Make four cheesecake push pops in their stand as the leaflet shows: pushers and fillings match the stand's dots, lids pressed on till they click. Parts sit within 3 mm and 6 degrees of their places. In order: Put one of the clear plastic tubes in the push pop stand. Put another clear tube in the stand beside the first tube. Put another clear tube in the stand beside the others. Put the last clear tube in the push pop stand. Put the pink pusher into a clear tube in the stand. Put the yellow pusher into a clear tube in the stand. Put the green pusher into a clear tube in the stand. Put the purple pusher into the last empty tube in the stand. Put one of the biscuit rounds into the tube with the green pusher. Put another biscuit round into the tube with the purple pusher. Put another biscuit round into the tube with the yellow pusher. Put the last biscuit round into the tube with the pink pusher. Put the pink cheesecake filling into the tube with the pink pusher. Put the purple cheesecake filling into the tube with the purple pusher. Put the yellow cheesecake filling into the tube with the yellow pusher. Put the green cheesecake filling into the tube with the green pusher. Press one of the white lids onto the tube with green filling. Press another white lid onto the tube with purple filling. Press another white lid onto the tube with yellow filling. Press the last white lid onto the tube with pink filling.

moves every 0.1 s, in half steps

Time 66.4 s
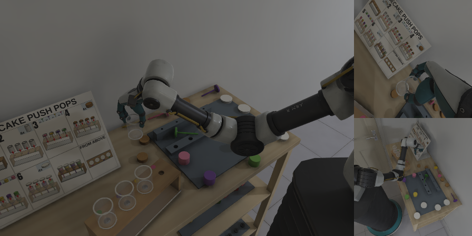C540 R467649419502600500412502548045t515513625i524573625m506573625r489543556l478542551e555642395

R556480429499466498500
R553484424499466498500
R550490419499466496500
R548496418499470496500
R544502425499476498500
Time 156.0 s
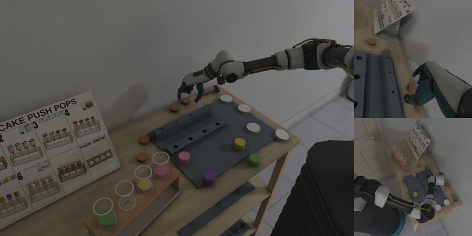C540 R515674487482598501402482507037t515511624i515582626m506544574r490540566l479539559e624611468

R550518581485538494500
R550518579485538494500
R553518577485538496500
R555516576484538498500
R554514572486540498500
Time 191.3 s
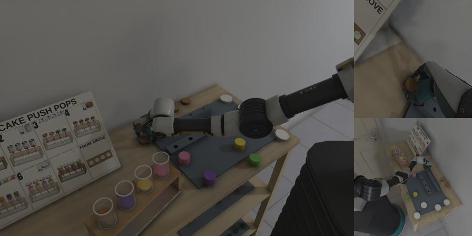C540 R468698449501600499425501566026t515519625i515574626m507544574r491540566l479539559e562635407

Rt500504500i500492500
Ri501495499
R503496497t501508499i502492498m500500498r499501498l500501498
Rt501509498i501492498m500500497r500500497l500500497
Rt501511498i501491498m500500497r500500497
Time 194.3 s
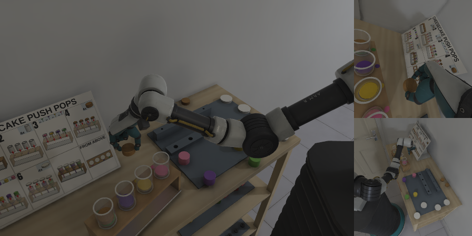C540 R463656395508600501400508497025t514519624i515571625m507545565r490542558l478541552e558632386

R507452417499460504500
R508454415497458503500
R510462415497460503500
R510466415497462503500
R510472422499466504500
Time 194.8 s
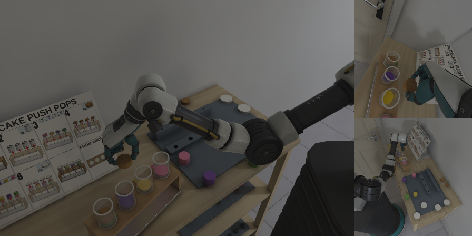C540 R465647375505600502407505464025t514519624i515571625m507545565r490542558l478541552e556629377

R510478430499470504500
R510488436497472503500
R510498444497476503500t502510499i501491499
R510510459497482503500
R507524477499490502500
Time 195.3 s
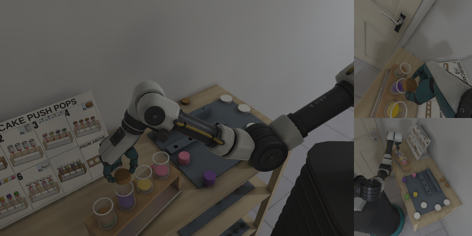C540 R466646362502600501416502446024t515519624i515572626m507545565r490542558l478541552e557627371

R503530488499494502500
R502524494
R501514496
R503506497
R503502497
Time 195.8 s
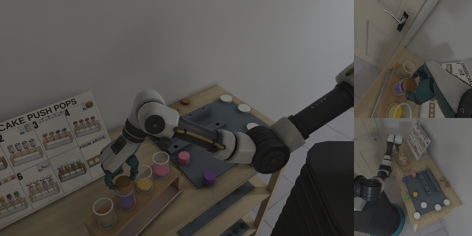C540 R466652361501600501417501444024t515519624i515572626m507545565r490542558l478541552e558629371

hold
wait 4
R501500496
R502502494
R502504494
R503504497
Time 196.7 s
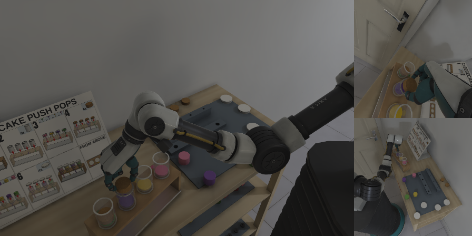C540 R466652361501600501417501444024t515519624i515572626m507545565r490542558l478541552e559630371

R503506497
R504506499
hold
R502500499
hold
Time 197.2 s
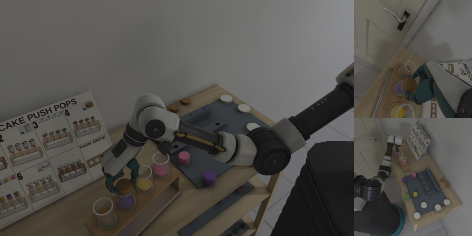C540 R466654361501600501417501444024t515519624i515572626m507545565r490542558l478541552e559630371

hold
R502496499
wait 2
R502498499t500504499i500495499
Rt501500500i500499500
Rt500498500i500502500
Rt500496500i500504500
Rt500491500i501511500m500499502r500500502l500500502
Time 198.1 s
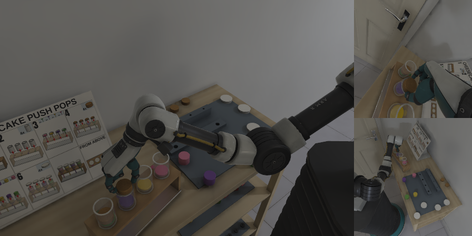C540 R466655361501600501417501444028t515517624i515574626m507545565r490542558l478541552e559630371

Rt500494500i500509499m500499505r500498503l500500503
Rt500498500i500505499m500499507r501497504l500499503
Rt500501500m499500506r500498503l500500503
Ri500499500m499500504r500500502l500500502
Rr500500502l500500502
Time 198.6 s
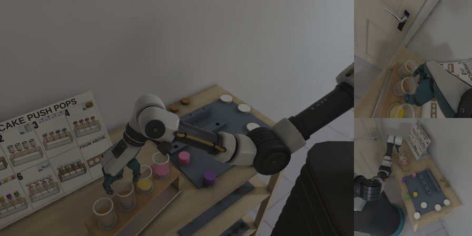C540 R466655361501600501417501444036t515512624i515582625m506544573r490539563l478541557e559630371

Rm500500501r500500502
Rr500500502
Rm500500501r500501502l501499502
Rt500499500i500501500r500501502
R502488499
R502480499501500498500
R502470507501502498500
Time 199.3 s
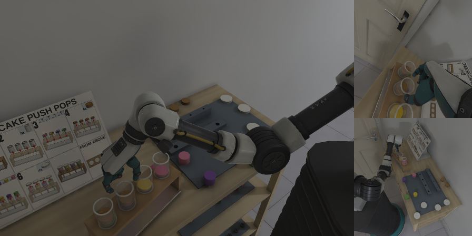C540 R466652361502600501417502444037t515511624i515582625m506544574r490540566l479539560e559630371

R503468518502504499500
R504476537502508499500
R506486552502510499500
R508504567502512499500
R510516574505514497500
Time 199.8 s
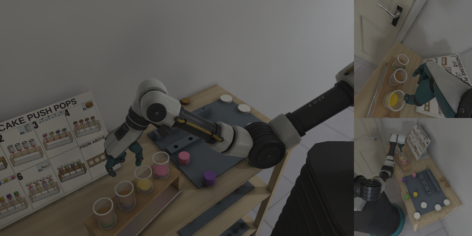C540 R467650373503600502413504451037t515511624i515582625m506544574r490540566l479539560e558630376

R511528584505516497500
R512530591507518498500
R512536597507518498500
R511536599507518498500
R510534603507518498500
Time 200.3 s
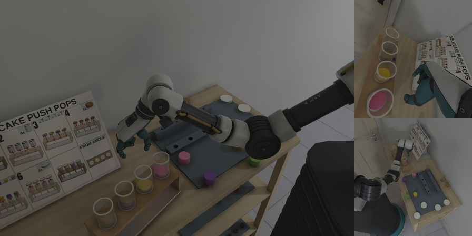C540 R470659397506600507407508465037t515511624i515582625m506544574r490540566l479539560e561636389

R512532605507518498500
R514532604507518498500
R518532603507518498500
R523530602508518500500
R525532601508518500500
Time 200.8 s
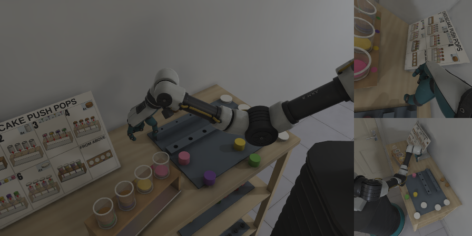C540 R474667423509599511403511480037t515511624i515582625m506544574r490540566l479539560e565640404

R527532603508518500500
R527530603508518500500
R527530603508518502500
R528532599508518502500
R527528601507518504500
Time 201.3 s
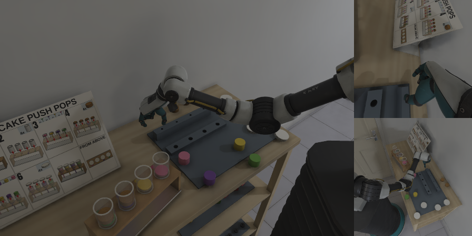C540 R480676449511598515401511496037t515511624i515582625m506544574r490540566l479539560e573641418

R527524601507518504500
R527524603507518504500
R529526604505518504500
R531526604505518505500
R533522605505518505500
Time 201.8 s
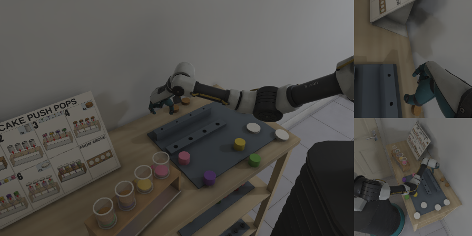C540 R487683475510598518401508512037t515511624i515582625m506544574r490540566l479539560e579639431

R537522598506518508500
R536520591506516508500
R537520581505516505500
R534520572503514505500
R531526559503512505500
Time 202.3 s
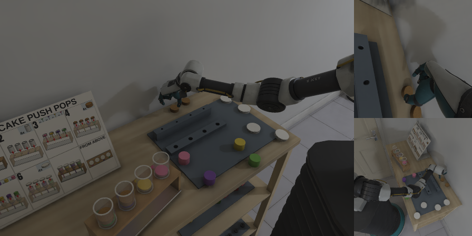C540 R495689496508598520403503525037t515511624i515582625m506544574r490540566l479539560e583636439

R527532545503508503500
R518532526503506503500
R510530509
R504524499
R503516497
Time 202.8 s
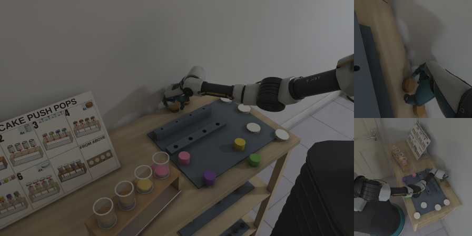C540 R498697501507598521404501528037t515511624i515582625m506544574r490540566l479539560e583636439

R502506499
R502502499
hold
R503496497
hold
hold
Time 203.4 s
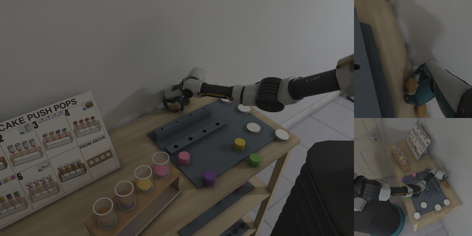C540 R498699501507598521404501528037t515511624i515582625m506544574r490540566l479539560e582636439

R503496497
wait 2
Rt500505500i500495500
hold
Rt500505500i500495500
Rt500504500i500495500
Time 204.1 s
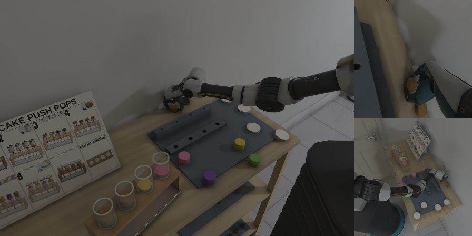C540 R498699501507598521404501528029t515516624i515577625m506544574r490540566l479539560e582636439

Rt500504500i500495500
Rt500504500i500495500
Rt500504500i500495500
Rt500502500i500498500
Rt500506499i500494499m500500498r500501498l500500498
Ri501493499m500500497r500500497
Rt501508499i501492499m500500497r500500497l501500497
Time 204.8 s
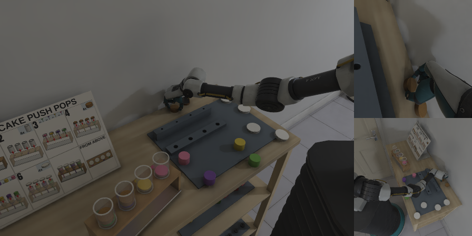C540 R498699501507598521404501528024t515519625i515573625m506543573r490541565l479539559e582636439

Rm500500497r500500497
Rt500508499m500500497r500500497l500500498
Rm500500497r500500497l500500498
Rm500500497r500500497l500500498
hold
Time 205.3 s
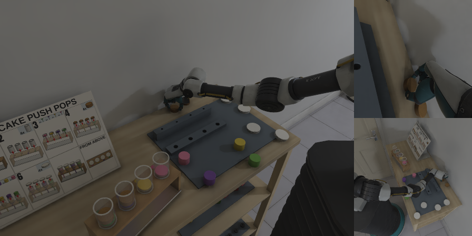C540 R498699501507598521404501528024t515520625i515573626m506544568r490540560l479540555e582636439

R502488499m500500497r500501498l500501498
R502480499
R503470497
R502464492t501508499m500501499r499501499l500501499
R499458481501496498500
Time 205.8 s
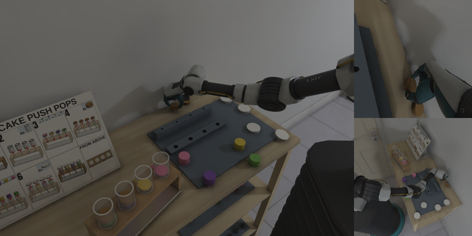C540 R498695501507597521404501528024t515520625i515573626m506544565r490541558l478541552e584636440

R495454467501492498500
R486456448499488496500
R480460432499484496500
R470462415500480494500
R471462404502476494500
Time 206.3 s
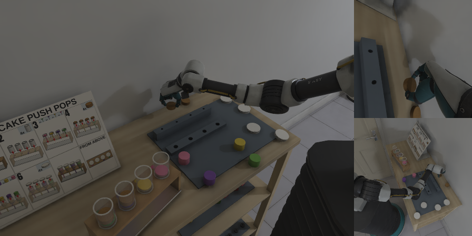C540 R494685488508597522402504518024t515520625i515573626m506545564r490542557l478541552e586638438

R473460399502474494500
R476460395502472494500
R476460393500472494500
R476458393499472496500
R480458395499472496500
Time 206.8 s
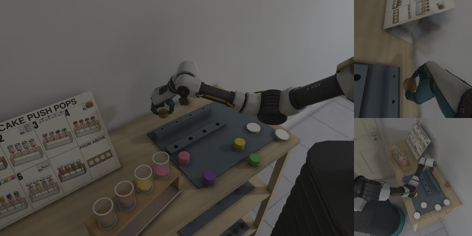C540 R487676464507597525400508495024t515520625i515573626m506545564r490542557l478541552e582642429

R484456396501472498500
R486456394501472498500
R486458394498474499500
R487458392498472499500
R486456394498472499500
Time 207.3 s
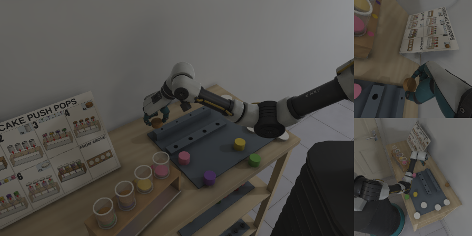C540 R483668441502597526404509474024t515520625i515573626m506545564r490542557l478541552e576645416

R488458397498472499500
R488458395498472501500
R492456396497472503500
R496456397497472503500
R499456396498470501500
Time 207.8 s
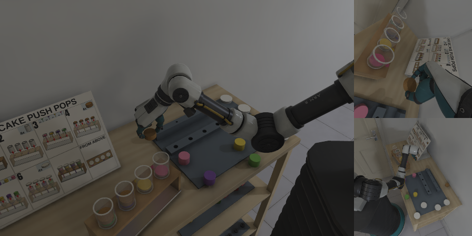C540 R479657413494597524414507450024t515520625i515573626m506545564r490542557l478541552e570644400

R499458394496470501500
R499460396495472503500
R497462399495474503500
R499466408495476503500
R501468415495476503500
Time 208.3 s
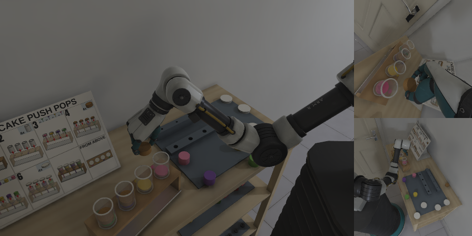C540 R478648388487597519428504431024t515520625i515573626m506545564r490542557l478541552e565640384

R502482428495478503500
R501494438498482501500
R503514459498488501500
R503524474
R505526489
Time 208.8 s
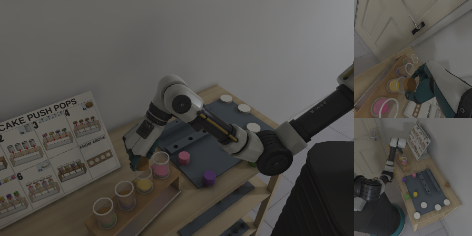C540 R478649375484598514438501422024t515520625i515573626m506545564r490542557l478541552e565639377

R504518495
R504510499
hold
hold
R502496499
hold
hold
R503496497
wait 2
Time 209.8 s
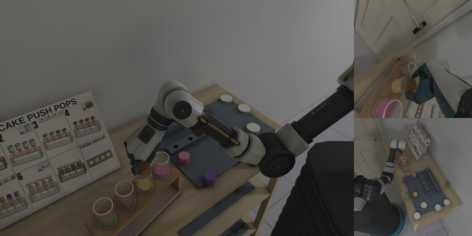C540 R478652375484598514438501422024t515520625i515573626m506545564r490542557l478541552e567641377

R503498497
R504500495
R504502495502498501500
R502504494
R501506496
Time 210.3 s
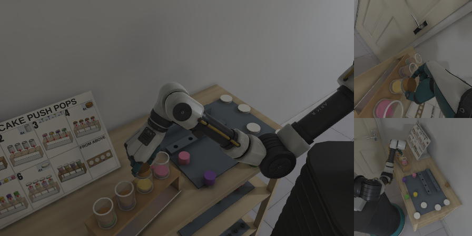C540 R478653374483598515438501421024t515520625i515573626m506545564r490542557l478541552e567641376

R503506497
R502504499
hold
R502500499
hold
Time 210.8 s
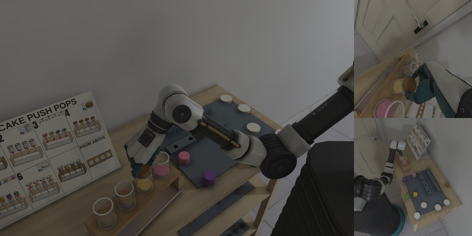C540 R478655374483598515438501421024t515520625i515573626m506545564r490542557l478541552e568641376

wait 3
Rt500504499i500496499
Rt500501500i500499500
Rt500498500i500502500
Rt500496500i500504500
Rt500492500i500509500m500499503r500500502l500500502
Rt500494500i500507500m500499506r501498503l500499504
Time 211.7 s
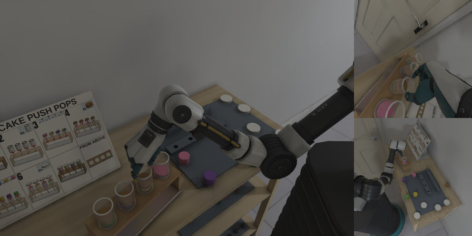C540 R478655374483598515438501421031t515515625i515578626m506544565r490542558l478541553e568641376

Rm500499507r500499506
Rm500500506l501498503
Ri500499500r500500504l501499503
Rm500500502l501499503
Rr500500502l500500502
Rm500500501
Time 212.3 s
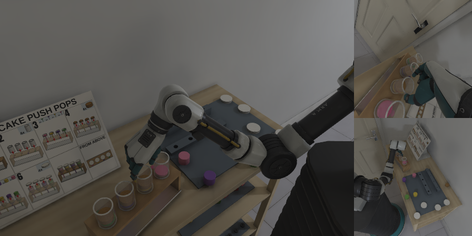C540 R478655374483598515438501421036t515512625i515581626m506543574r490540566l479539559e568641376

Rt500501500
Rt500499500i500501500
R501488498
R500480500t500499500
R502472509500502500500
R503470520500504500500
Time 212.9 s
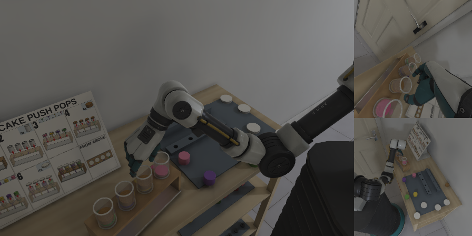C540 R478651376484598515438501422037t515511625i515582626m506543574r490540566l479539559e567641376

R504474537502508501500
R506486552504510501500
R510502567506512500500
R512514574506514500500
R512526580506514502500
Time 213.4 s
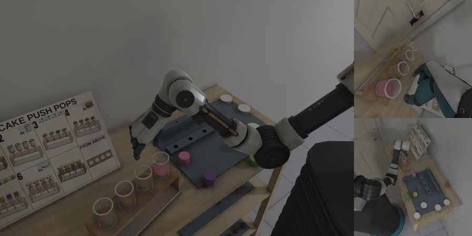C540 R480651391485597520430504428037t515511625i515582626m506543574r490540566l479539559e567642385

R513536587508516502500
R515540594508516500500
R514540596508516500500
R514536598508516500500
R513536599508516500500
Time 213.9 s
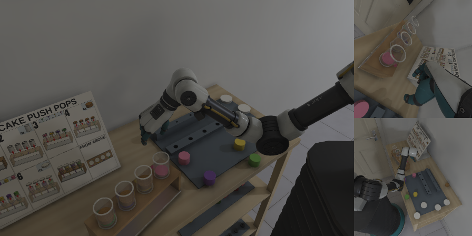C540 R483661415488595528421508439037t515511625i515582626m506543574r490540566l479539559e574647402

R515532602508516500500
R514530604510516503500
R520530605510516503500
R522530604510516503500
R527530603508516502500
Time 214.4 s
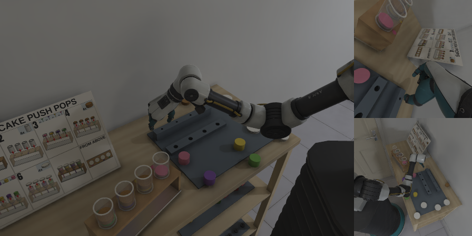C540 R487670441491593536414511450037t515511625i515582626m506543574r490540566l479539559e583648420

R529530604508516502500
R531528604510514503500
R530528600509514505500
R530530598509514505500
R529530596507514506500
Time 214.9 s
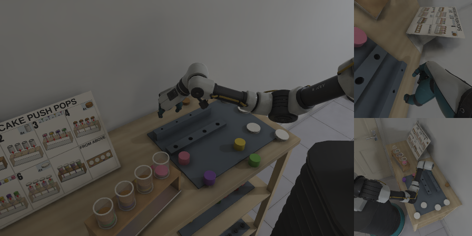C540 R495678467494590542408511462037t515511625i515582626m506543574r490540566l479539559e593645435

R528530599507514506500
R529530602505516505500
R531528602504516507500
R534526601504516509500
R537524598506516510500
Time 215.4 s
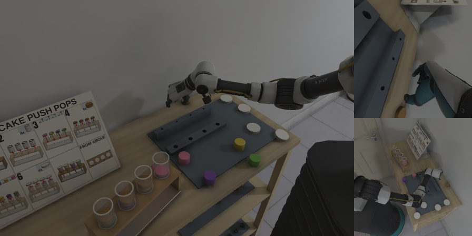C540 R502686492494589546403507475037t515511625i515582626m506543574r490540566l479539559e600640445

R537524590504516507500
R537520581504514507500
R536518572504512507500
R532520563505510505500
R523522550505510505500
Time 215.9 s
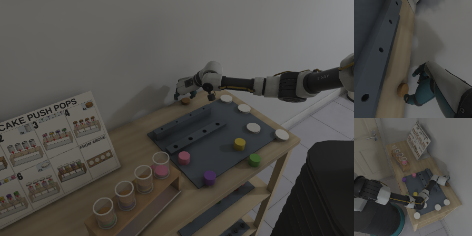C540 R510692511495587549401502486037t515511625i515582626m506543574r490540566l479539559e604636451

R516526532
R510528515503504503500
R505526504
R503520497
R501508496
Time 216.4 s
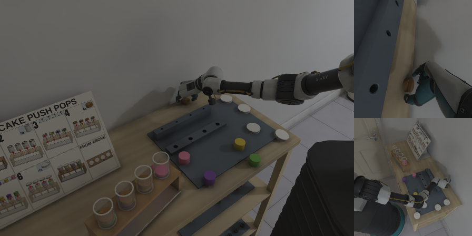C540 R512698515494586551401500488037t515511625i515582626m506543574r490540566l479539559e602637449

R502502499
hold
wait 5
R502496494t500505500i500496500
hold
Rt500505500i500495500
